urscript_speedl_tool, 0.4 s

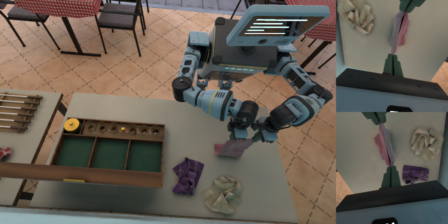R 366 792 328, 6 99 -11, -5 -11 -99, 2. L 480 793 320, -7 99 -9, 5 10 99, 2. Base. Camera 1022, 5 86 50, 100 -6 0

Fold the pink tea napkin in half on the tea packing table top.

speedl(in_tool([0.009, -0.035, -0.111, 0.00, 0.00, 0.00]), a=5) # right
rq_move(255) # right
speedl(in_tool([0.007, 0.038, -0.109, 0.00, 0.00, 0.00]), a=5) # left
rq_move(244) # left
set_base([0.000, 0.000, 0.000])
